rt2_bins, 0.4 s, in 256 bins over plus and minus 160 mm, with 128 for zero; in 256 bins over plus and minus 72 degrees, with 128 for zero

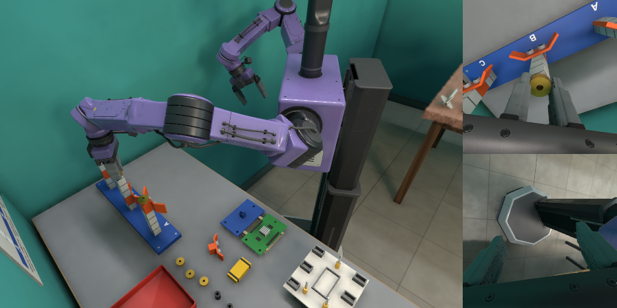R 254 -222 192, -49 -1 -87, -86 16 48, 94. L 603 294 189, 0 1 -100, -39 92 0, 27. Base. Camera 86 804 758, 21 -74 -64, -97 -22 -6

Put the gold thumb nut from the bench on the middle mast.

0 128 128 128 128 128 128 0 129 128 128 128 128 38 208 128 128 128
